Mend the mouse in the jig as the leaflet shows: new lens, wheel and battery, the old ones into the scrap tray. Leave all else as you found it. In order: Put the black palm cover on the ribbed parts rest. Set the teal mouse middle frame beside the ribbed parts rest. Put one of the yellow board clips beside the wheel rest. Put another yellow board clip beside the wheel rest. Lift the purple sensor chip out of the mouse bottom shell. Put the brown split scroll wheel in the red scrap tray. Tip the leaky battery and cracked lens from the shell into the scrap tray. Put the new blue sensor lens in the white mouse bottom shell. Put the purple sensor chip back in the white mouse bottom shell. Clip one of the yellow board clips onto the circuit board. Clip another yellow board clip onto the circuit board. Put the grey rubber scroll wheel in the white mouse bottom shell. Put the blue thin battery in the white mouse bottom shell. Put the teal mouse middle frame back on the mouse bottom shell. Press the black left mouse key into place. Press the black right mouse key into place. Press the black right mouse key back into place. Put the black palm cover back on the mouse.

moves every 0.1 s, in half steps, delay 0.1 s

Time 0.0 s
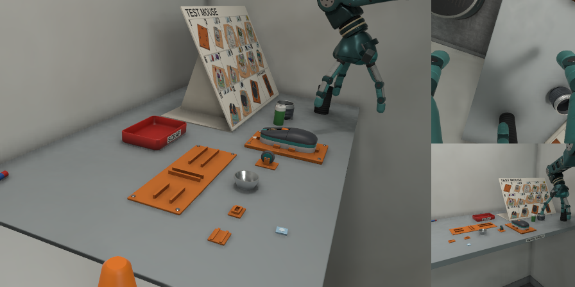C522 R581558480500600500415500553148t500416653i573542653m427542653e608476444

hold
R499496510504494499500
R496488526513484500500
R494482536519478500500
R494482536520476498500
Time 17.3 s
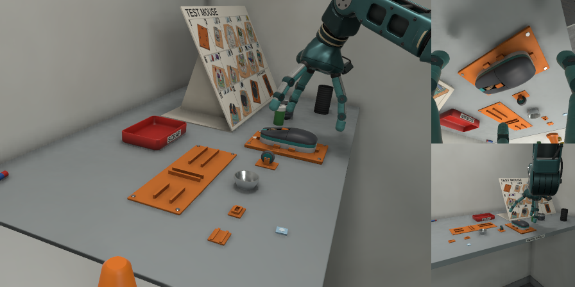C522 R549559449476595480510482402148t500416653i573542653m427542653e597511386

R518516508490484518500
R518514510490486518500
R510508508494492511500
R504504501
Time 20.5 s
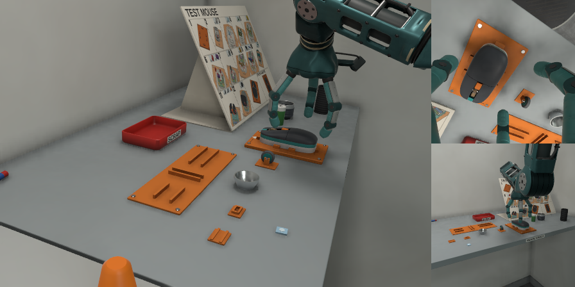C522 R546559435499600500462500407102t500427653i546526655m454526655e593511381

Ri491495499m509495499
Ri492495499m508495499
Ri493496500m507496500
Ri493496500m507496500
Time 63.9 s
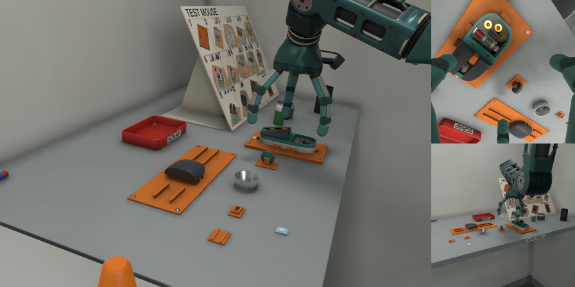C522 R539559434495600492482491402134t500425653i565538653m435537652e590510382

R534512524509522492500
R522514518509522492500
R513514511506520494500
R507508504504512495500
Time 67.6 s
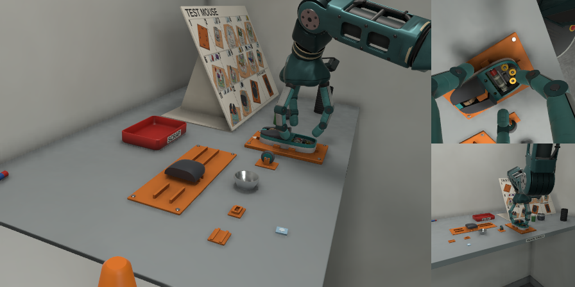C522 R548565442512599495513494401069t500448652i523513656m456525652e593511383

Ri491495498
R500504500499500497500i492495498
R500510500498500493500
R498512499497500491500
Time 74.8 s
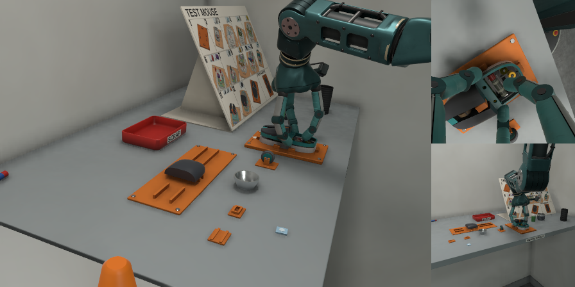C522 R548569442524596488512485402043t500460653i508505653m465520653e586508388

R500508500
R499506497t500501499
R499502497
R501500498
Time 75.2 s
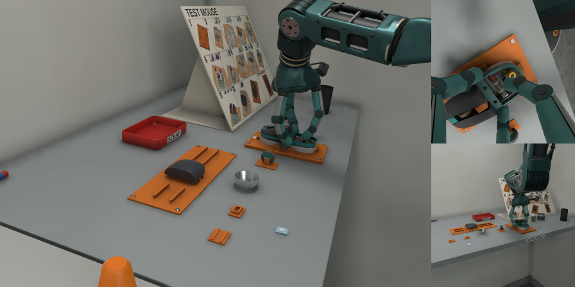C522 R548569442524596488512485402043t500459653i508505653m465520653e586508388

Rt500506498m507496498
R502498501t500510498
R502496501t500513497m506496498
R500494500t500504500
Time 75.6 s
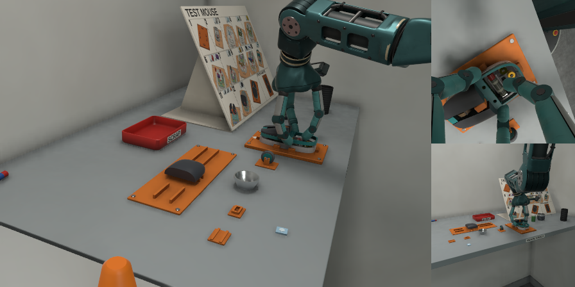C522 R548568442524596488512485402043t500459652i508504653m466520652e587509388

R500494500t500505500
R500496500
R501498498t500508500
Rt500510499
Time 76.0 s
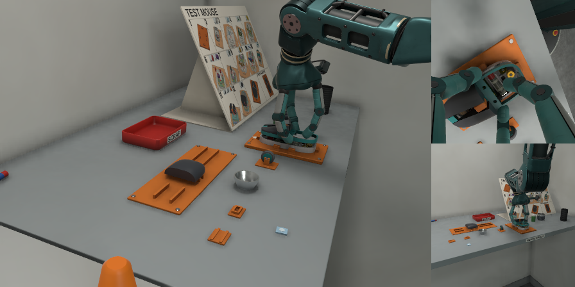C522 R548567442523596488512485402043t500459653i508504653m465520652e587509388

Rt500512498m508496498
hold
R500498500
R499492502
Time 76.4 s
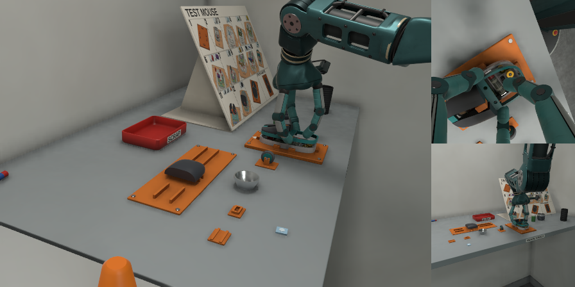C522 R548567442524596488512485402043t500462654i508504653m464521652e587509388

R499484502
R500480500
R500480500
R500480500
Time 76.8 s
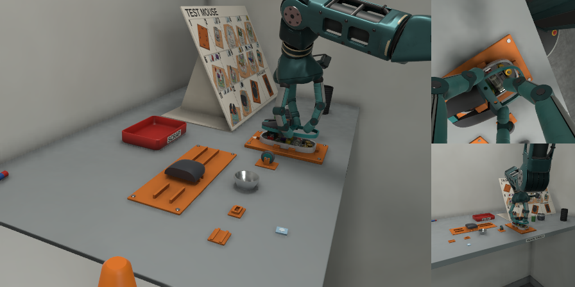C522 R548564442523596488512485402043t500462653i508504653m464521652e587509388

R500482500
R500490500
hold
hold
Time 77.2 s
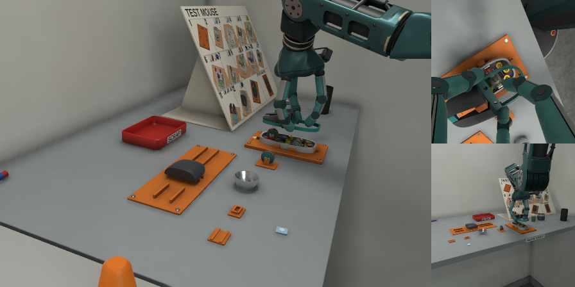C522 R548561442523596488512485402043t500462653i508504653m464521652e586509388

R495496496
R486492491
R473494485
R463496477500498500500
R453500470
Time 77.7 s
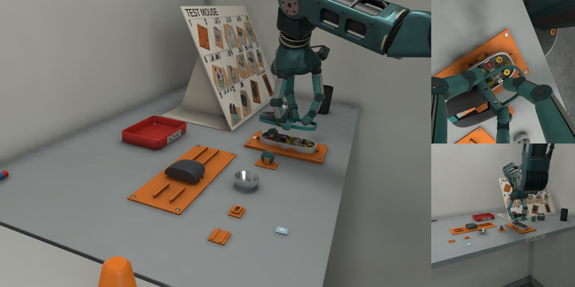C522 R545560440523596488512485402043t500462653i508504653m464521652e585508388

R446502465499498502500
R441502463
R437506462499498502500
R435508461
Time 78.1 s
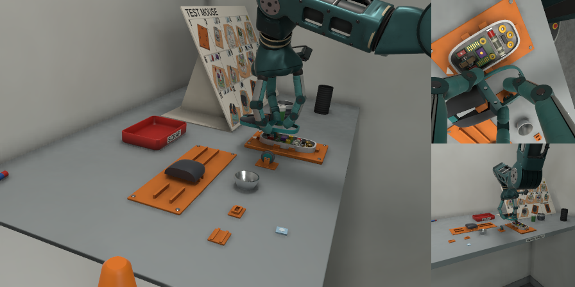C522 R534560433523597488514485402043t500462653i508504653m464521652e579507388

R435510460
R440512459499498502500
R444514460
R450518467
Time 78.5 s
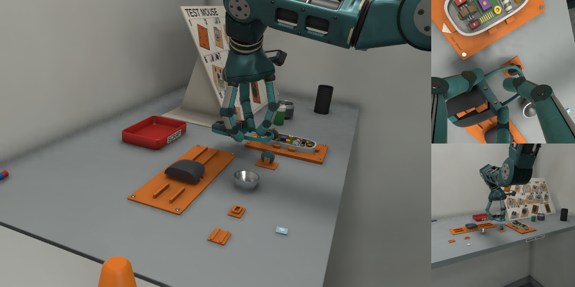C522 R520562424523597489515485402043t500462653i508504653m464521652e570503387

R458520475499498502500
R470524484
R480524489
R491514495
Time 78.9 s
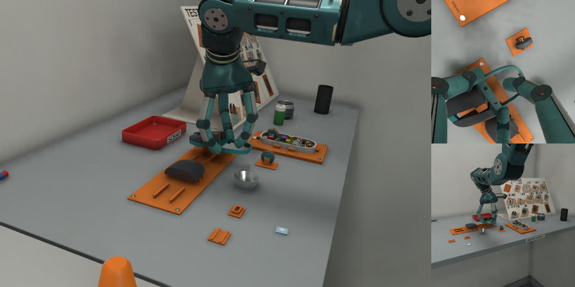C522 R511567418523597489516485403043t500462653i508504653m464521652e562499386

R499504497
hold
R502500501502500501500
hold
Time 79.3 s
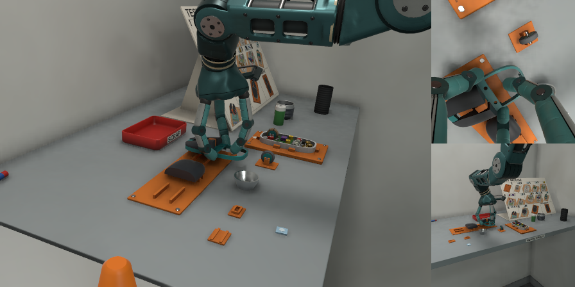C522 R509569417522597488516485403043t500462653i508504653m464521652e561499386

hold
R500504500
R500508500
R500510500
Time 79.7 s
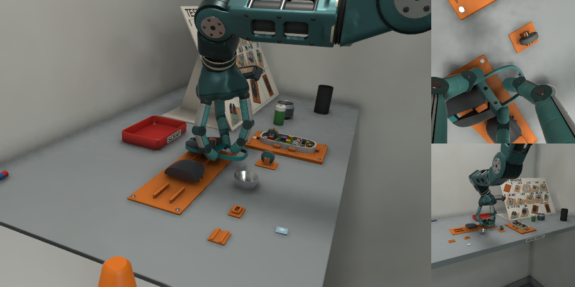C522 R510569418522597489516485402043t500462653i508504653m464521652e561499386

R500508500
R500506500
R500504500
hold
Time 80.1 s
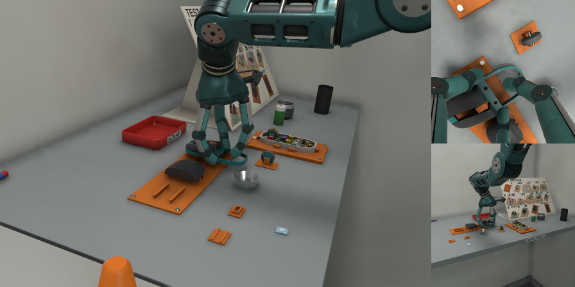C522 R510571418522597489516485402043t500462653i508504653m464521652e561498386

hold
hold
R496494501499500489500
R493488502498498480500
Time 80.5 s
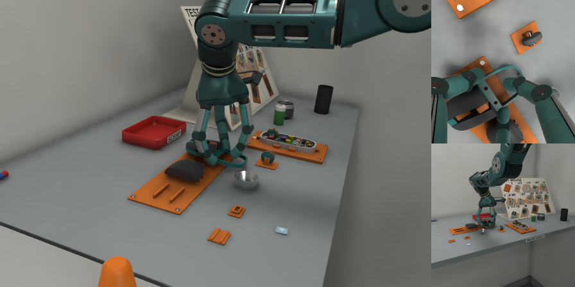C522 R510571418522597489516486402043t500462653i508504653m463521652e561498386

R488490504498498487500
R490498505497500495500
R495502503
R500504500
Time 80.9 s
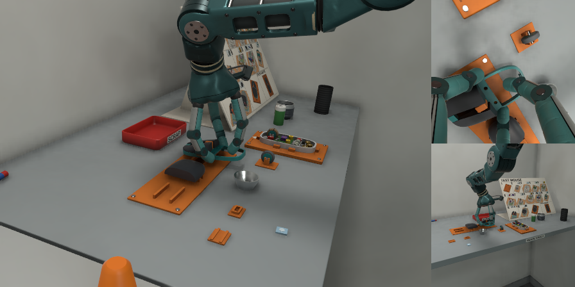C522 R508570418531594488516483403043t500462653i508504653m463521652e553492389

R500502500
hold
hold
hold
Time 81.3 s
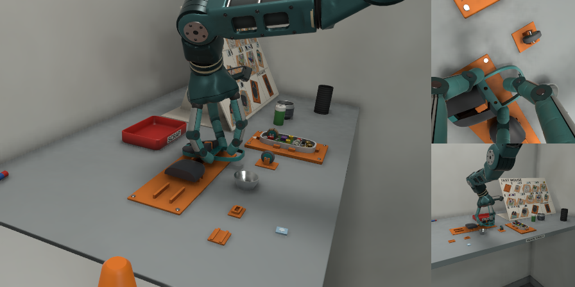C522 R508570418531594488516482403043t500462653i508504653m463521652e552491389

R501502498501500503500
R503502497504500508500
R503504497503500509500
R503504497501500509500
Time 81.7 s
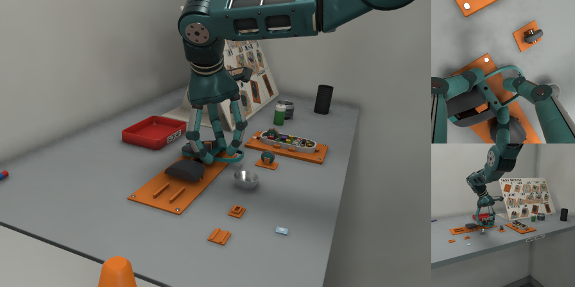C522 R508571418529595489516484403043t500462653i508504653m463521652e554493388

R503504499502500507500
R504502501502500507500
R502502501503500505500
hold
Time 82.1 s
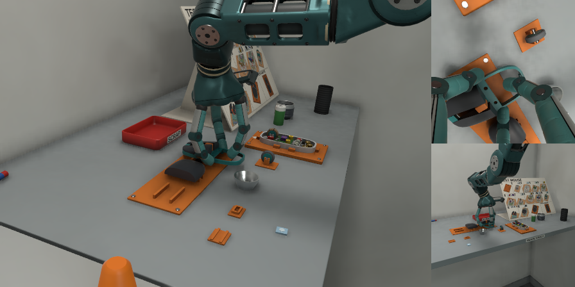C522 R508571418523597491517486402043t500462653i508504653m463521652e559497387

hold
hold
hold
Rt500484499m492505500
Rt500483499m488507500
